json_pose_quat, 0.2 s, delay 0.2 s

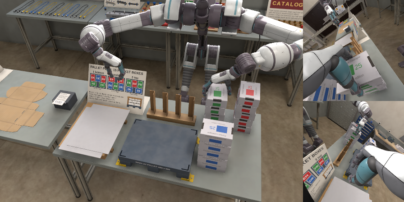R 631 -421 1082, 0 0 -100, 2 100 0, 31, tips 22 32 153, 30 83 155, 6 84 155. L 554 171 998, 0 0 -100, -15 99 0, 119, tips 21 12 152, 30 -128 154, 6 -129 155. Base. Camera 1796 176 2035, -70 -23 -67, -27 96 -5
{"right": {"position": [0.631, -0.421, 1.082], "rotation": [0.001, 0.009, 1.000, 0.002], "gripper": 0.031, "thumb": [0.022, 0.032, 0.153], "index": [0.030, 0.083, 0.155], "middle": [0.006, 0.084, 0.155]}, "left": {"position": [0.554, 0.171, 0.998], "rotation": [0.001, -0.076, 0.997, -0.002], "gripper": 0.119, "thumb": [0.021, 0.012, 0.152], "index": [0.030, -0.128, 0.154], "middle": [0.006, -0.129, 0.155]}, "base": [0.000, 0.000, 0.000]}

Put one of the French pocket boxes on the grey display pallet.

{"right": {"index": [0.030, 0.084, 0.155]}, "left": {"position": [0.554, 0.172, 0.999], "rotation": [0.001, -0.076, 0.997, -0.003], "gripper": 0.112, "thumb": [0.022, 0.008, 0.154], "index": [0.030, -0.123, 0.154], "middle": [0.006, -0.125, 0.154]}}
